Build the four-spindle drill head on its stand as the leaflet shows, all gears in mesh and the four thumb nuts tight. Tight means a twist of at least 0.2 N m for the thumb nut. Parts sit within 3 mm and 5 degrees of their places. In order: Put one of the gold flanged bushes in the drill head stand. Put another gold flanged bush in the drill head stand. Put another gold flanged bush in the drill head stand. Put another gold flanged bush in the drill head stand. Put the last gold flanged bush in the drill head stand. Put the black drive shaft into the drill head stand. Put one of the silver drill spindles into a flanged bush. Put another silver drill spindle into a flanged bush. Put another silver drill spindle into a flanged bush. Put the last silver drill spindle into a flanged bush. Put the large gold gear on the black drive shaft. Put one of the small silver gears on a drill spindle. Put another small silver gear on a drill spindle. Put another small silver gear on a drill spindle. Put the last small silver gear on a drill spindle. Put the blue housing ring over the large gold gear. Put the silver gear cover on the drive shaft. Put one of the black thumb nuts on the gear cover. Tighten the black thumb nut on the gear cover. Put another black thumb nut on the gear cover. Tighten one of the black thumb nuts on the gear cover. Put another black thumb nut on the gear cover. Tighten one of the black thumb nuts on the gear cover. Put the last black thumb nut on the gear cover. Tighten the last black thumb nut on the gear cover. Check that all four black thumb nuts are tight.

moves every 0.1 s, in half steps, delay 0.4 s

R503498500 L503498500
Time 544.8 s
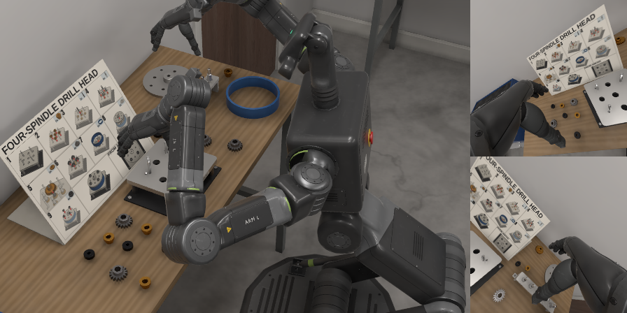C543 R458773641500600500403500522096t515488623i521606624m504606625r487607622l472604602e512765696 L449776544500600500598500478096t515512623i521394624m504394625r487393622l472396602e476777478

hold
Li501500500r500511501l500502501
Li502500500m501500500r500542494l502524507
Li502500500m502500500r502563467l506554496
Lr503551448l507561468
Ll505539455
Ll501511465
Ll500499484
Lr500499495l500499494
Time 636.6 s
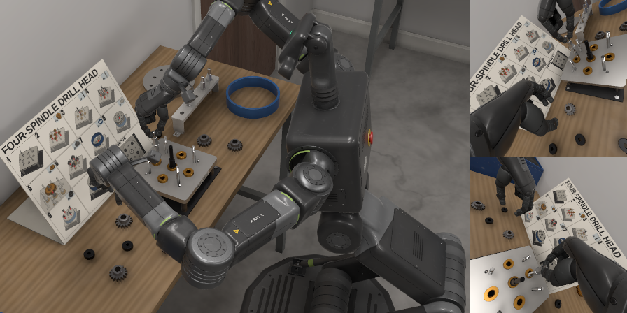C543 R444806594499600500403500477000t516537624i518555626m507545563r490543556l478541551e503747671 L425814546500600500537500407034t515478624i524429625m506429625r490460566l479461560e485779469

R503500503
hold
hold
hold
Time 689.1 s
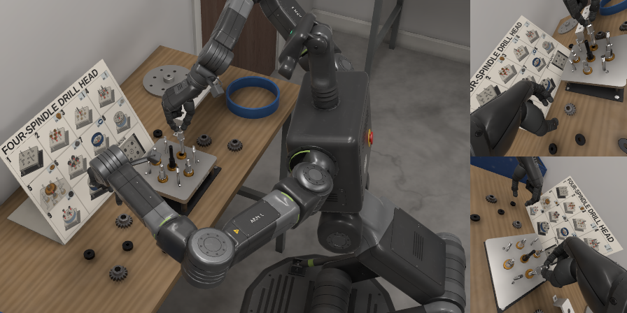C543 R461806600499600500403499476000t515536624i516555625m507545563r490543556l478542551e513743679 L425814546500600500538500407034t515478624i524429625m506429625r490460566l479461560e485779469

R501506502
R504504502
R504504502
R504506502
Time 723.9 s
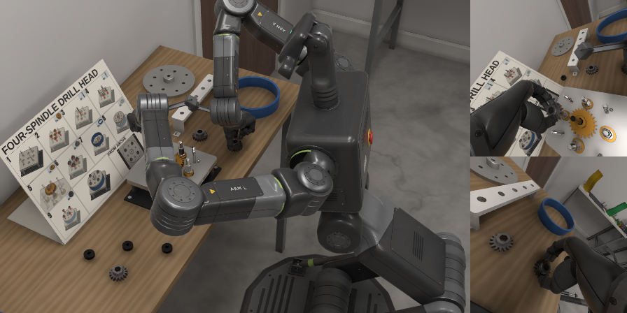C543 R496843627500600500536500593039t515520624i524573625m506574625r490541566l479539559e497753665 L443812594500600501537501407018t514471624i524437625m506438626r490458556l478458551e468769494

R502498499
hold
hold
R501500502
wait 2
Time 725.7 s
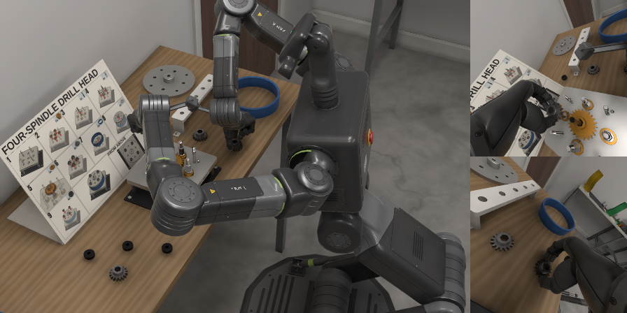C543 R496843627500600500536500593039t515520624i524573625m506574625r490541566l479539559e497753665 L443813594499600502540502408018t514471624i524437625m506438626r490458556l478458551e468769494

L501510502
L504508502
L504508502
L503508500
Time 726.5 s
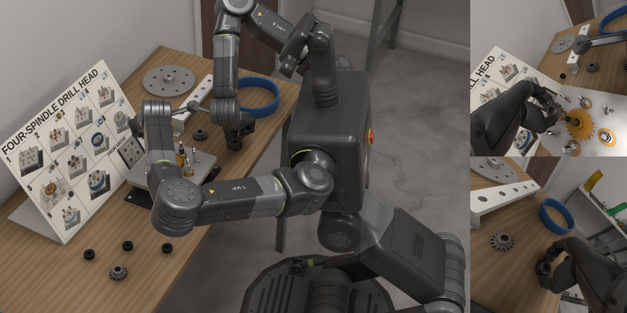C543 R496843627500600500536500593039t515520624i524573625m506574625r490541566l479539559e497753665 L443817595499600502540502408018t514471624i523437625m506438626r490458556l478458551e468769494

L501506502
L501506502
L501506502500502500500
L503506500
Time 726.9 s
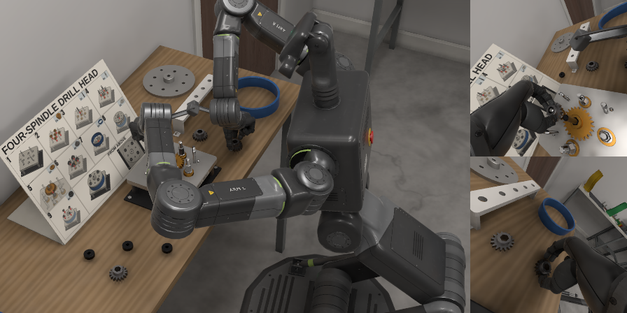C543 R496843627500600500536500593039t515520624i524573625m506574625r490541566l479539559e497753665 L443819594499600502540502408018t514471624i523437625m506438626r490458556l478458551e468770494

L503506500
L503506500
L501506502
L501504502
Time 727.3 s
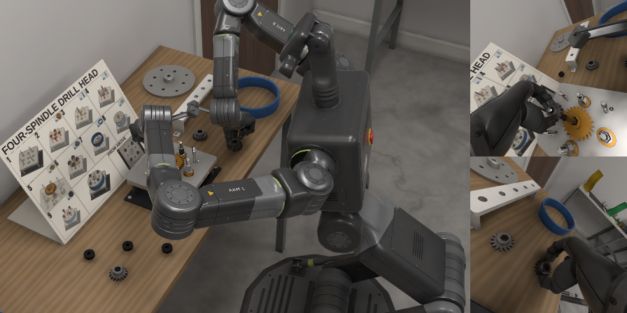C543 R496843627500600500536500593039t515520624i524573625m506574625r490541566l479539559e497753665 L443821595499600502540502408018t514471624i523437625m506438626r490458556l478458551e468771494

hold
hold
L503498500
hold
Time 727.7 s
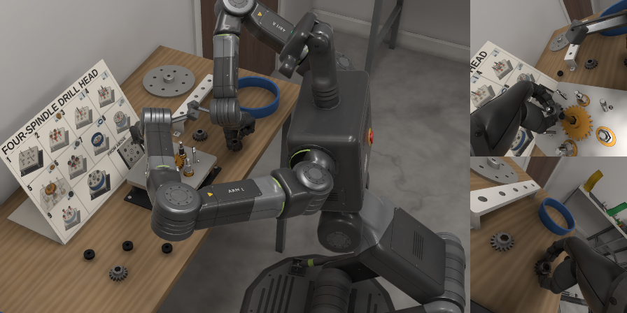C543 R496843627500600500536500593039t515520624i524573625m506574625r490541566l479539559e497753665 L443823594500600502539502408018t514471624i523437625m506438626r490458556l478458551e468772494

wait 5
L503498503
L503500503t501487496i499508497m500506497
Lt500495499i500503499m500502499
Lt500501500i500499500m500499500
Lt500501500i500498500
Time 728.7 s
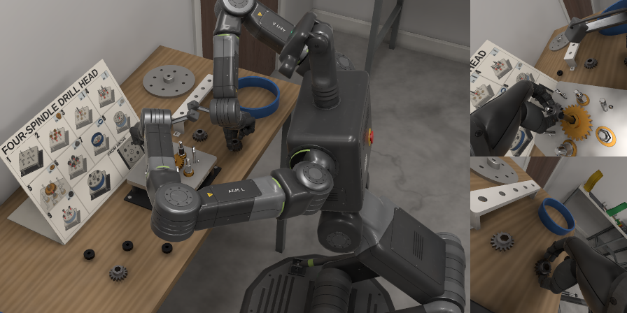C543 R496843627500600500536500593039t515520624i524573625m506574625r490541566l479539559e497753665 L443823594500600502539502408018t514471624i523437625m506438625r490458556l478458551e467773494

Lt500501500i500498500m500498500
Lt500502500i500497500m500498500
L503498500t500504500i500495500m500493500r500501501l500501501
Lt501504500i500496500r500503503
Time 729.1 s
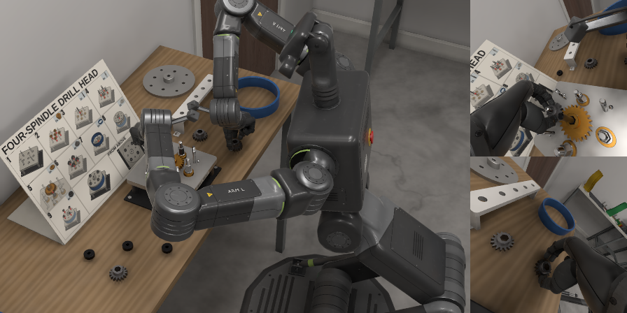C543 R496843627500600500536500593039t515520624i524573625m506574625r490541566l479539559e497753665 L443824595500600502539502408020t514472624i524436625m506438625r490458556l478458551e467773494

Lt501502500r500502506l500501504
Lt501500500l500501504
Ll501501506
Lr500500502l500500503
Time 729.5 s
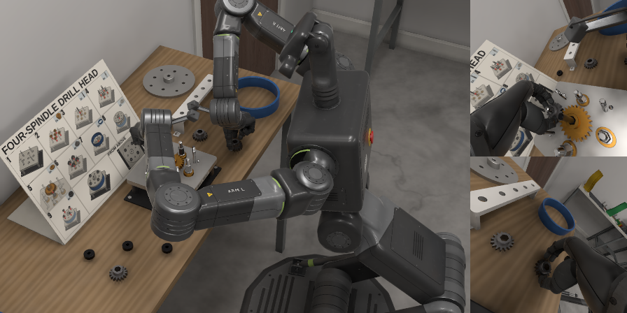C543 R496843627500600500536500593039t515520624i524573625m506574625r490541566l479539559e497753665 L443824595500600502539502408027t514475624i524432625m506434626r490458556l478459551e467773494

Lr500500502l500500503
Lr500500502l500500502
Lr500500502l501501502
Lr500500502
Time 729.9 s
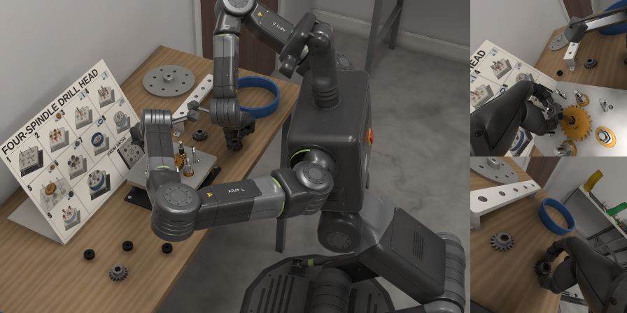C543 R496843627500600500536500593039t515520624i524573625m506574625r490541566l479539559e497753665 L443824595500600502539502408032t515477624i524430625m506430626r490460562l478460556e467773494

R502498499
hold
R502500499
Rt500503500i500497500m500497500
Rt500506500i500495500m500495500
hold
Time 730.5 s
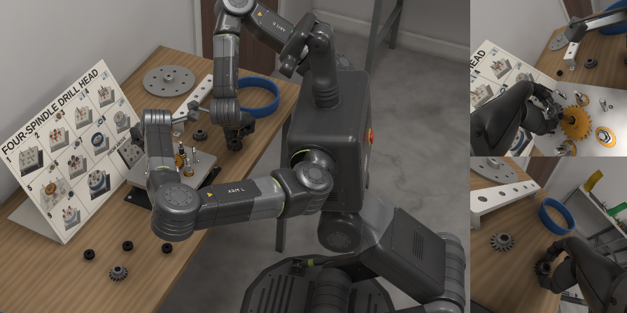C543 R496843627500600500536500593039t515520624i524573625m506574625r490541566l479539559e497753665 L443824595500600502539502408032t515476624i524430625m506430626r490460565l479461560e467773494

Rt500505500i500495500m500495500
Rt500504500i500495500m500495500
Rt500504500i500495500m500495500
Rt500504500i500495500m500499500
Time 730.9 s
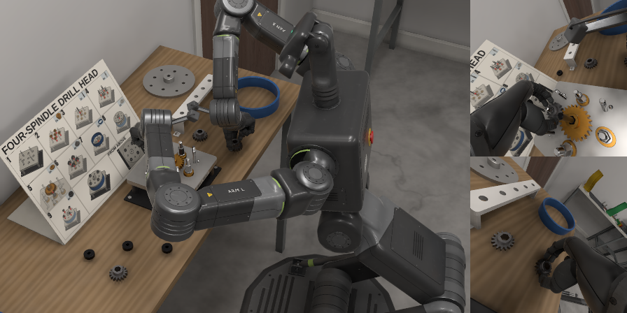C543 R496843627500600500536500593034t515522624i524571625m506571625r490541566l479539559e497753665 L443824595500600502539502408032t515476624i524430625m506430626r490460566l479461560e467773494

Rt500501500i500495500m500501500
Rt500503499i499499499m500498499
Rt501510497i499496498m500494498r500500498l500501498
Rt501511497r500500497l500500497
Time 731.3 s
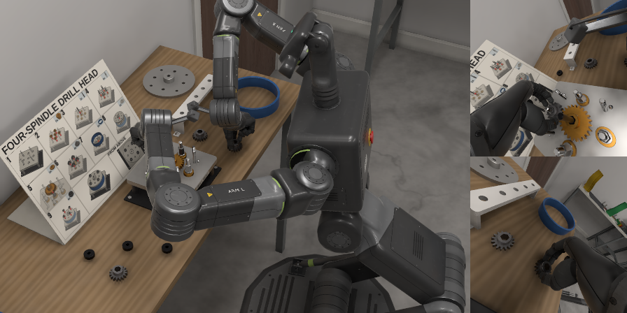C543 R496843627500600500536500593022t515528624i524565625m506566625r490541566l479539559e497753665 L443824595500600502539502408032t515476624i524430625m506430626r490460566l479461560e467773494

Rt501512497i499494499m500494498
Rt501512497r500500497l501500497
Rt501513497i499493498m499493498r500500497
Rt501513496l501501498
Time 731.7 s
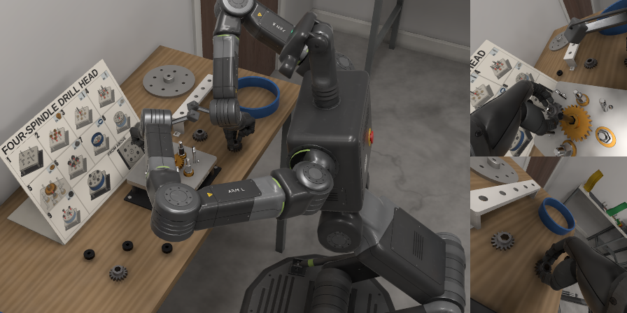C543 R496843627500600500536500593020t515529624i524564625m506565625r490541566l479539559e497753665 L443824595500600502539502408032t515476624i524430625m506430626r490460566l479461560e467773494

Rr500500497l500500498
Rt501514496l500500498
Rr500501497l500500498
Rt501515496i499493498m500493497r500501497l500501498
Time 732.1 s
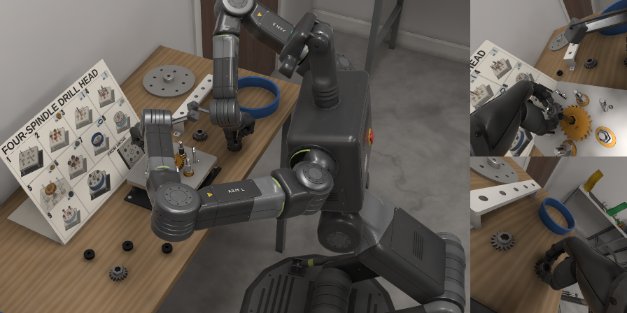C543 R496843627500600500536500593019t515530624i524563625m506564625r490540562l479539555e497753665 L443824595500600502539502408032t515476624i524430625m506430626r490460566l479461560e467773494

L501488502
Rr500501498 L501478502
Rt501516495l500501499 L503460503
Ri498492498r499501499 L503446500e505474503
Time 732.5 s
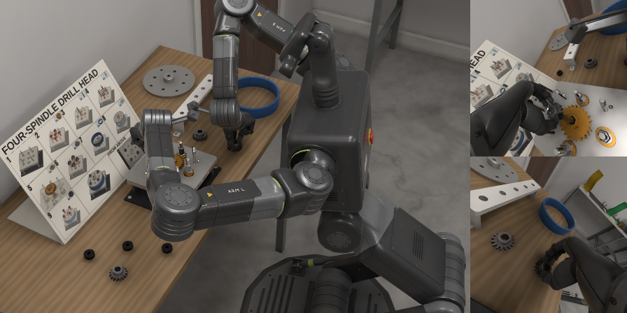C543 R496843627500600500536500593019t515530624i524563625m506564625r490541559l479540553e497753665 L443824595500600502539502408032t515476624i524430625m506430626r490460566l479461560e467773494

Rm500492497r499501499 L503432495e510468499
R503496500t501517495l500501500 L501428483498496501500e515470490
R503490500i499491497 L494444460500488500500e522480473
R503480500 L489472435499478498500t500501500i500499500
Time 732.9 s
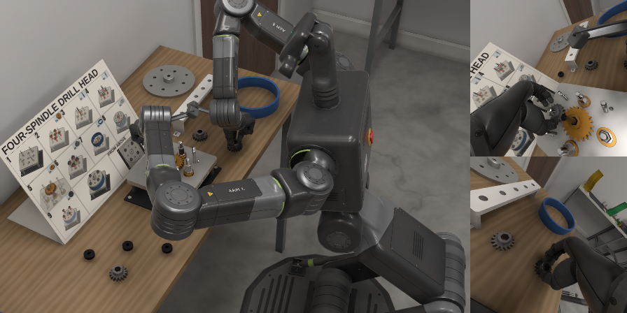C543 R496843627500600500536500593018t515530624i524563625m506564625r490542556l479541551e497753665 L443820595500600502539502408032t515476624i524430625m506430626r490460566l479461560e468771494

R500464500 L486486422499472498500
R497450497498498501500 L486490420497472500500i500499500m501499500
R490438498500494500500 L488494418497472500500
R485430497500492500500 L487496421497472500500t500501500i500499500m500499500
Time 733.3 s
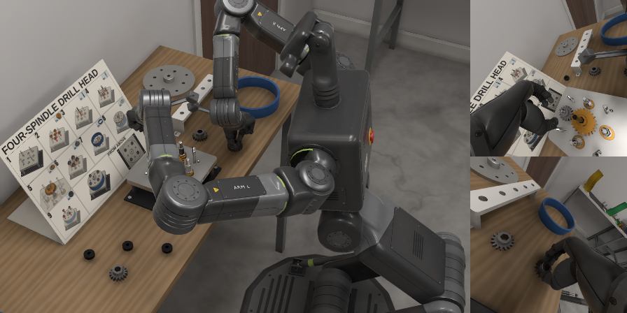C543 R496842627500600500536500593018t515530624i524563625m506564625r490543556l478542551e497753665 L443807591499600502543502410032t515476624i524430625m506430626r490460566l479461560e471765491

R482426497500490500500 L484498424497474500500e537508455
R480426496500488500500e534454497 L483502422497474500500t500501500i500499500m500499500e537508457
R478436490500484500500e537442476 L484508424497474500500
R473444481500480500500e529448467 L486516422500476500500t500501500i500499500
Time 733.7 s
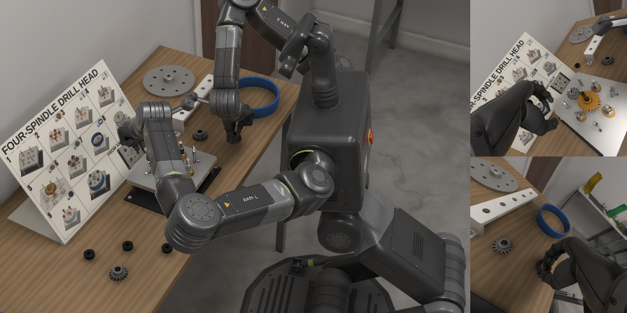C543 R495833626500600500534500594018t514530624i524562625m506564625r490543556l478542551e501748667 L439805574499600501560501420033t515477624i524429625m507429626r490460566l479461560e478767480

R468456475500476500500e511474470 L487526424500478500500
R461464470500472500500 L487530427498480501500t500501500m500499500
R458468467500470503500 L484532427498480501500
R460468466500470503500 L484532427500480500500t500501500i500499500
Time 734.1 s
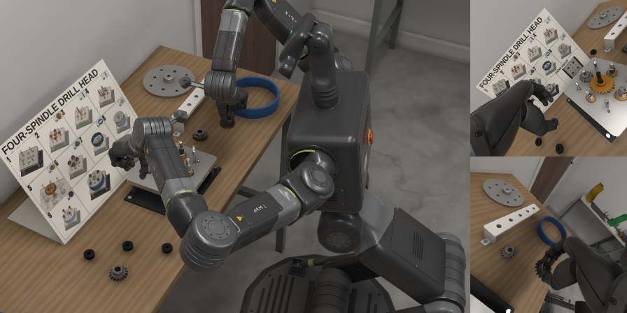C543 R490818625500600500525500597018t514530624i524562625m506564625r490543556l478542551e507739666 L435806557500600499574500433035t515478624i524428625m506428626r490460566l479461560e486770470

R460470463500470500500 L486532425500478500500
R459472462500470500500 L488532425498478501500t501501500m500499499
R453480461498474501500 L487528427498478501500
R450488461500478503500 L488528428499480498500t500501500i500499500m500499500
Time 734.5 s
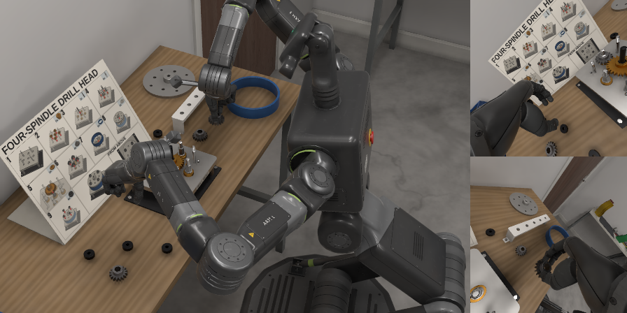C543 R482811618500600500506500600018t514530624i524562625m506564625r490543556l478542551e508735660 L432812541499600500584500445037t515479624i524427625m507427626r490460566l479461560e494776462

R448496458500484503500e481510453 L488534431500480500500t500501500
R449502457498488501500 L488544437498480501500
R459514464500490500500e473528465 L495548457498486501500
R473526478e467540483 L500550482
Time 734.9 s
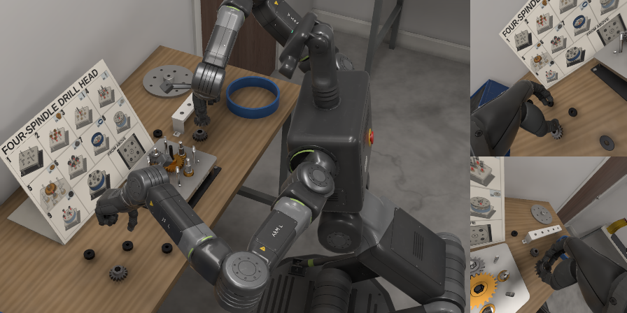C543 R473805610500600500485500599018t514530624i524562625m506564625r490543556l478542551e505736654 L429820525500600500591500459038t515480624i524426625m507426625r490460566l479461560e503783456

R488528492500496503500t503517495e470538496 L503540497
R499522498e479528503 L501526502
R504512502498500501500 L504512502
hold
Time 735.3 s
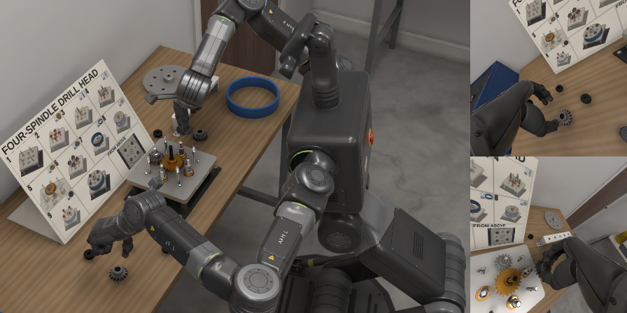C543 R462806601501600500475500597018t514530624i524562625m506564625r490543556l478542551e501740646 L426829512500600499596500471040t515480624i524426625m507426625r490460566l479461560e509787453

hold
hold
hold
hold
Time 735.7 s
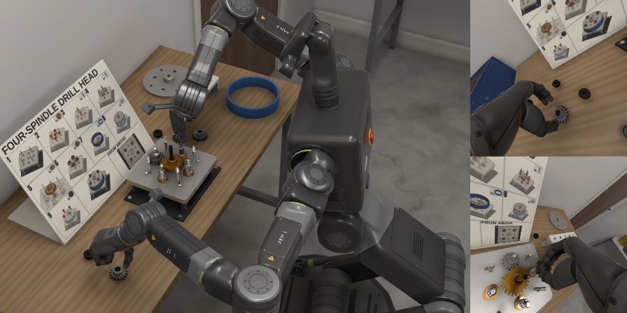C543 R460811600500600500474500597018t515530624i524562625m506564625r490543556l478542551e496746646 L426835511500600499596500472040t515480624i524426625m507426625r490460566l479461560e509788453

L500496503
L501496504
R503496503
hold
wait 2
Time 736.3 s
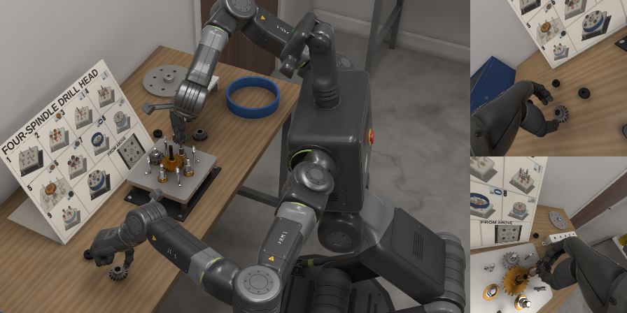C543 R460811600500600500474500597018t515530624i524562625m506564625r490543556l478542551e496746646 L426836511500600499596500472040t515480624i524426625m507426625r490460566l479461560e509788453

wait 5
R503500500
R500502500e493512498
R500504500501498502500e490516498
R498504501t501517495i498491497
R500504500
R503508500e492514499
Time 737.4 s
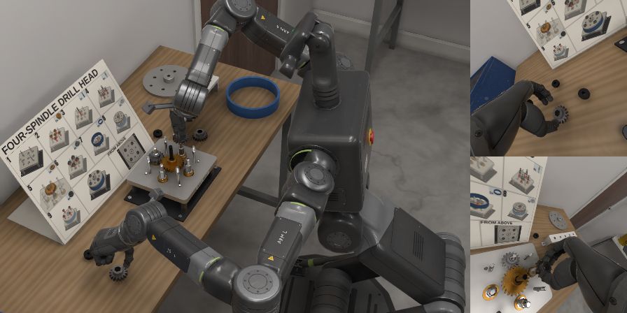C543 R460811600500600500474500597018t515530624i524562625m506564625r490543556l478542551e496746646 L426836512500600499596500472040t515480624i524426625m507426625r490460566l479461560e509788453

R503510500e489520502
R501510502
R501508502
R503508503
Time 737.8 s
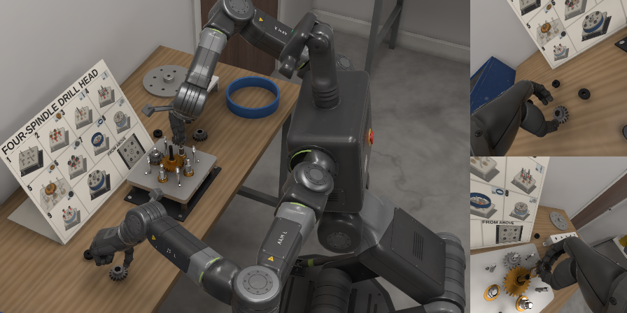C543 R460813600499600500473499596018t515530624i524562625m506564625r490543556l478542551e495748647 L426835512500600499596500472040t515480624i524426625m507426625r490460566l479461560e509788453

R503508503
R503508503
R503508503
R504508502
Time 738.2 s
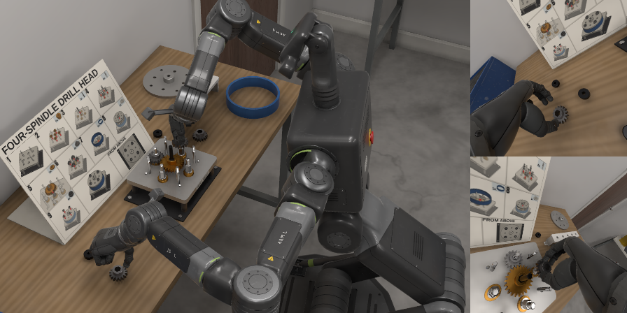C543 R460815600499600500473499596018t515530624i524562625m506564625r490543556l478542551e493751647 L426836512500600499596500472040t515480624i524426625m507426625r490460566l479461560e509788453

R503508500500498500500
R501508502500496500500
R501506502500494500500
R503506503500494500500
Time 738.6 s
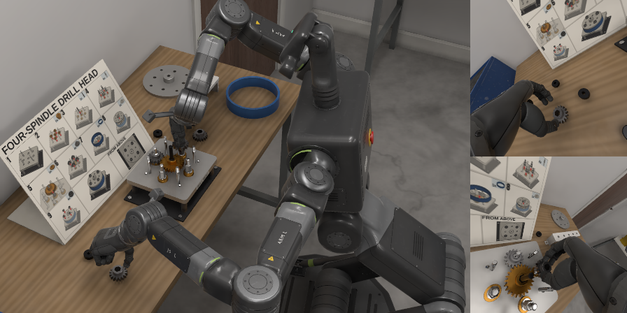C543 R460818600499600500473499596018t515530624i524562625m506564625r490543556l478542551e493752647 L426836512500600499596500472040t515480624i524426625m507426625r490460566l479461560e509788453

R503506503500494500500
R501504502
R501504502
R501504502
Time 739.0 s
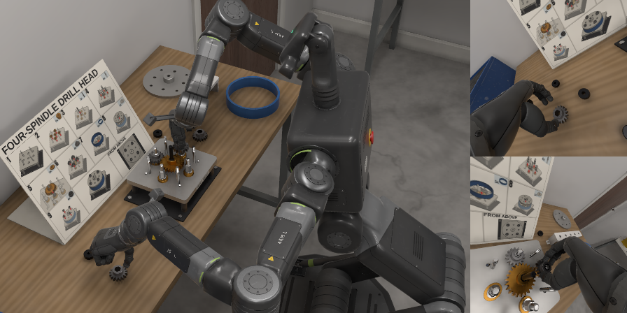C543 R460820600499600500471499596018t515530624i524562625m506564625r490543556l478542551e492753647 L426836511500600499596500472040t515480624i524426625m507426625r490460566l479461560e509788453

R503504500
R503504500
R501504502
R501502502
